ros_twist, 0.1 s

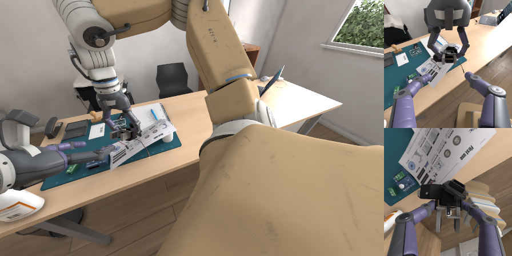R 386 -291 228, -1 7 -100, -98 -19 0, 45, tips 0 -30 146, 0 31 146. L 368 -185 277, 16 -79 -59, -98 -21 2, 67, tips 0 42 146, 0 -41 146. Camera 63 -80 530, 27 -69 -67, -93 -36 0

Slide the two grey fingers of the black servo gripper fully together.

right_twist: {linear: {x: 0.000, y: 0.050, z: 0.000}, angular: {x: 0.04, y: 0.03, z: -0.05}}
right_gripper: {position: 0.030}
right_thumb: {thumb_x: 0.000, thumb_y: 0.000, thumb_z: 0.000}
right_index: {index_x: 0.000, index_y: 0.000, index_z: 0.000}
left_twist: {linear: {x: 0.011, y: -0.018, z: -0.017}, angular: {x: -0.04, y: -0.05, z: -0.06}}
left_gripper: {position: 0.067}
left_thumb: {thumb_x: 0.000, thumb_y: 0.000, thumb_z: 0.000}
left_index: {index_x: 0.000, index_y: 0.000, index_z: 0.000}
